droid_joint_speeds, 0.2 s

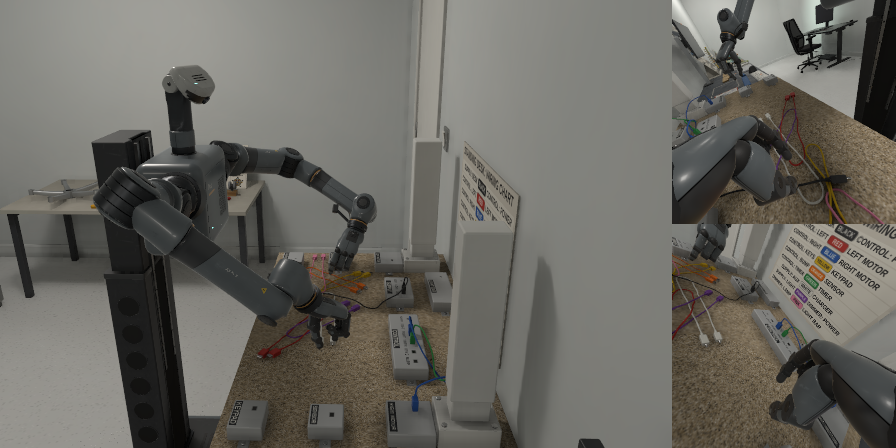R joints -14 114 -23 115 -28 16 118, 448 -334 146, -2 6 -100, 86 52 2, 15, tips 17 25 124, 25 68 125, 6 43 75, -13 40 66. L joints 56 63 -76 84 -54 72 106, 449 152 105, -33 6 -94, 15 99 1, 11, tips 16 -27 123, 25 -66 125, 6 -44 75, -13 -40 67. Torso joints 648. Base. Camera 497 -1399 808, -3 94 -34, 100 3 0

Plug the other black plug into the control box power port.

[0.02, 0.01, -0.02, 0.01, 0.02, -0.01, -0.02, 0.85, 0.000, 0.000, 0.000, 0.000, 0.000, 0.000, 0.000, 0.000, 0.000, 0.000, 0.000, 0.000, 0.11, -0.20, -0.23, -0.17, -0.07, 0.46, 0.15, 0.88, 0.000, 0.000, 0.000, 0.000, 0.000, 0.000, 0.000, 0.000, 0.000, 0.000, 0.000, 0.000, 0.000, 0.000, 0.000, 0.00]
